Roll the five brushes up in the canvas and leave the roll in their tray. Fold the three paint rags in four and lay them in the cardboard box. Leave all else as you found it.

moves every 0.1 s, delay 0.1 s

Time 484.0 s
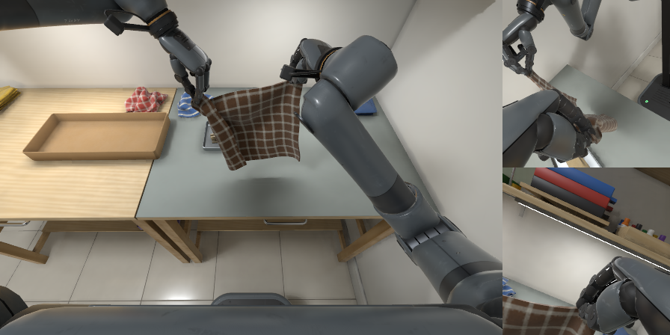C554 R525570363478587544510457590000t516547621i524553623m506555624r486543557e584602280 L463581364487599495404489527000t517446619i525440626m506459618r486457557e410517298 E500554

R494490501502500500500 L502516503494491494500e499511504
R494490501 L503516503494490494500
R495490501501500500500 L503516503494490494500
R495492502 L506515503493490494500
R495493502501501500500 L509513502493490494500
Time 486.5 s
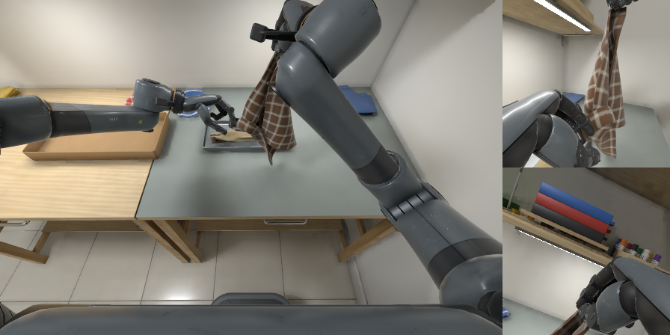C554 R515556366479584550512451587000t516547621i524553623m506555624r486543557e576593293 L480610366562568461429528435023t517475624i525435624m506437624r487460567e401549299 E500554

L485503498492488493500t499502500m500485500e485503486
L484503497492488493500i500497501m500498500
R500501500 L485503498492488493500t500497500i500503501m500505500
L485504499492488493500
R500501500 L485504499492488492500
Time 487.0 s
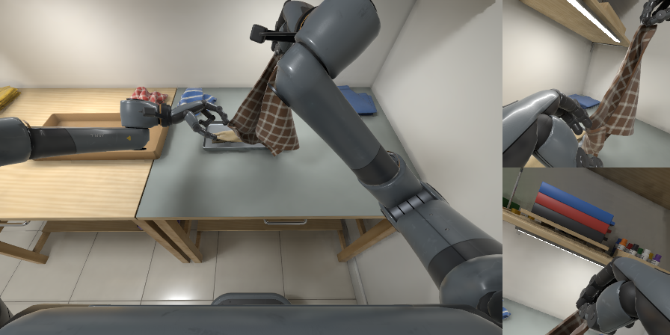C554 R515556366479584550512451587000t516547621i524553623m506555624r486543557e577593293 L473612365578554468449525417042t517482624i526424624m506423624r487460567e393552292 E500554

R500501499 L485504498492488492500
L485504498492488493500
L486503497492488493500
L486503498492488493500
R501501500 L486503498492488493500
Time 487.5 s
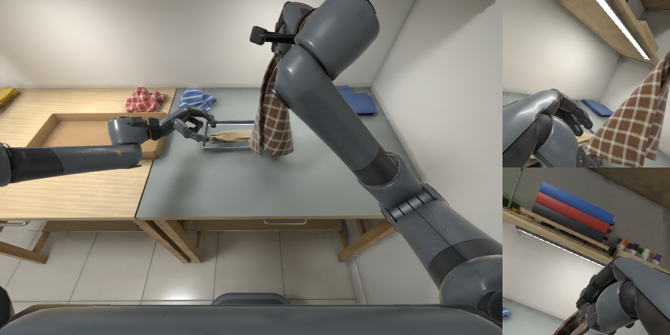C554 R515556366479584550512451587000t516547621i524553623m506555624r486543557e577594293 L465614365590538480472517405041t517482624i526425624m506425624r487460567e386555284 E500554

L486503498492488492500
R500501500 L486503498492488492500
L486504498492488493500
R500501499 L487504497492489493500
L492502498495493496500
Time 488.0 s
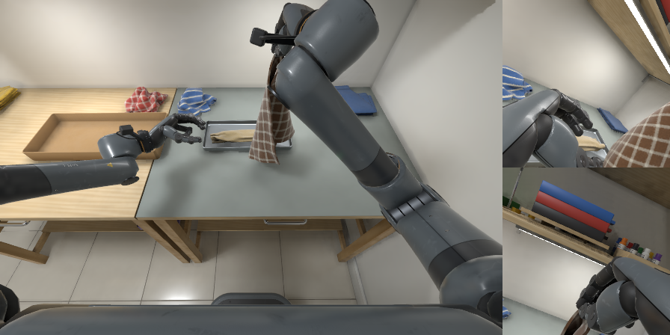C554 R515557366479584550512451587000t516547621i524553623m506555624r486543557e577594292 L458615364597523497496504400041t517482624i526425624m506425624r487460567e381558275 E500554

hold
hold
hold
L500500500
hold
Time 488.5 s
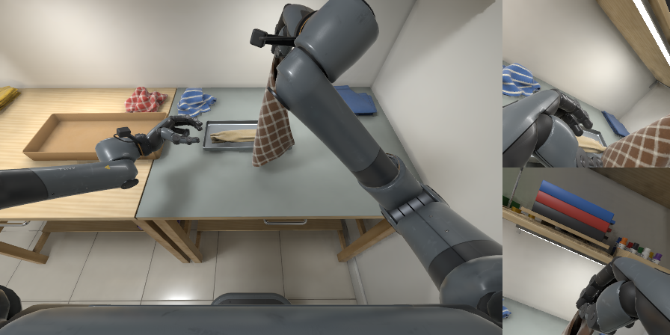C554 R515557366479584550512451587000t516547621i524553623m506555624r486543557e577594292 L457615363598521500500501400041t517482624i526425624m506425624r487460567e380558273 E500554

hold
hold
hold
hold
hold
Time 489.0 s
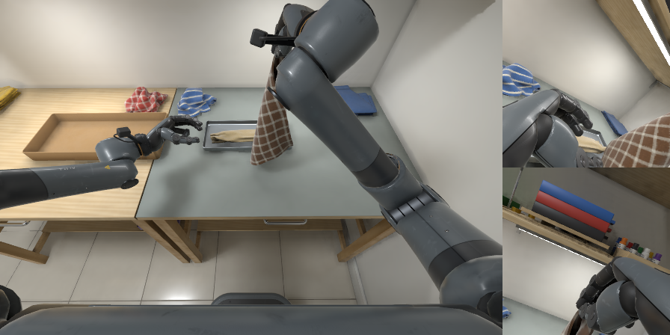C554 R515557366479584550512451587000t516547621i524553623m506555624r486543557e577594292 L457615364598521500500501400041t517482624i526425624m506425624r487460567e380558273 E500554

hold
R500500500
hold
hold
hold
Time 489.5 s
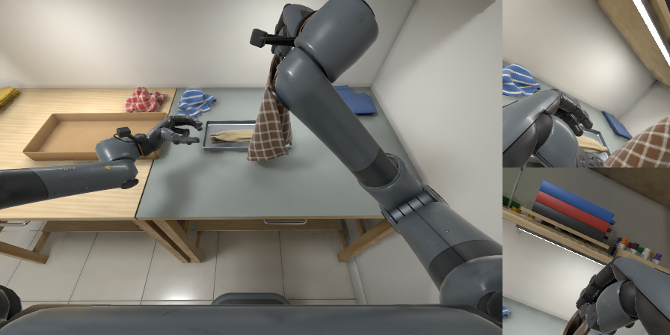C554 R515557366479584550512451587000t516547621i524553623m506555624r486543557e577594292 L457615364598521500500501400041t517482624i526425624m506425624r487460567e380558273 E500554

hold
hold
hold
hold
hold
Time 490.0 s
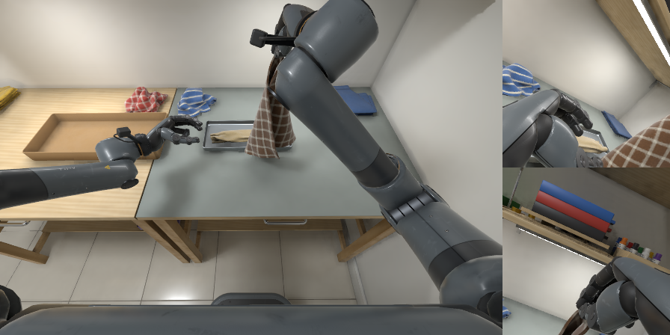C554 R515557366479584550512451587000t516547621i524553623m506555624r486543557e577594292 L457615364598521500500501400041t517482624i526425624m506425624r487460567e380558273 E500554

hold
hold
hold
hold
hold
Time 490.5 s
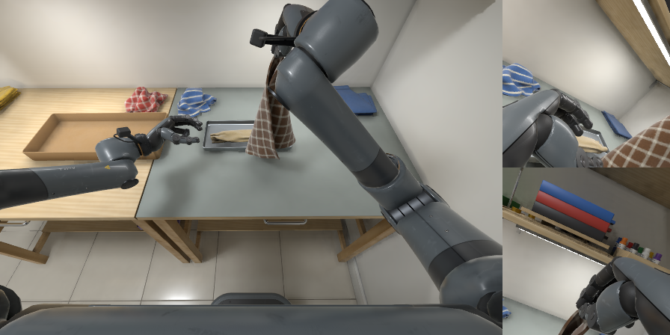C554 R515557366479584550512451587000t516547621i524553623m506555624r486543557e577594292 L457615364598521500500501400041t517482624i526425624m506425624r487460567e380558273 E500554

hold
hold
hold
hold
hold
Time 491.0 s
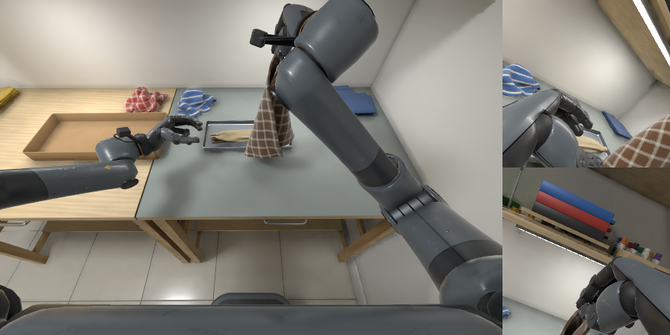C554 R515557366479584550512451587000t516547621i524553623m506555624r486543557e577594292 L457615364598521500500501400041t517482624i526425624m506425624r487460567e380558273 E500554

hold
hold
hold
hold
hold
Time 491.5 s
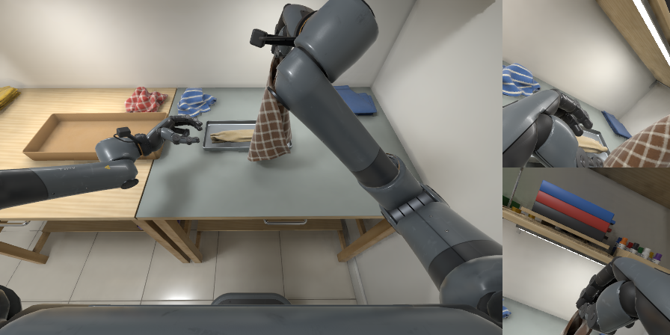C554 R515557366479584550512451587000t516547621i524553623m506555624r486543557e577594292 L457615364598521500500501400041t517482624i526425624m506425624r487460567e380558273 E500554

hold
hold
hold
hold
hold
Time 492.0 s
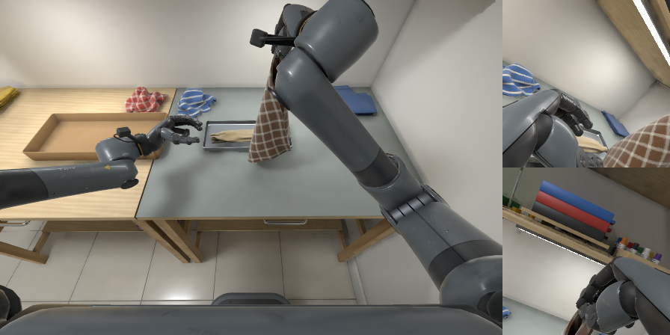C554 R515557366479584550512451587000t516547621i524553623m506555624r486543557e577594292 L457615364598521500500501400041t517482624i526425624m506425624r487460567e380558273 E500554

hold
hold
hold
hold
hold
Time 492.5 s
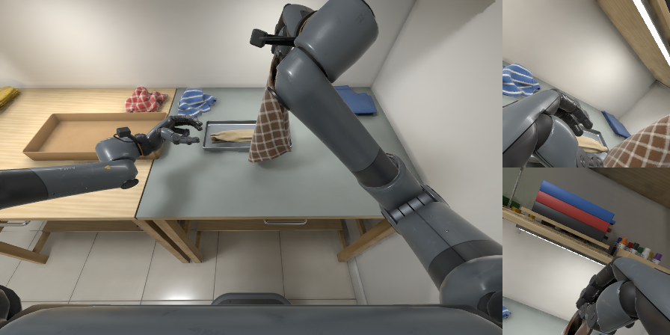C554 R515557366479584550512451587000t516547621i524553623m506555624r486543557e577594292 L457615364598521500500501400041t517482624i526425624m506425624r487460567e380558273 E500554

hold
hold
hold
hold
hold
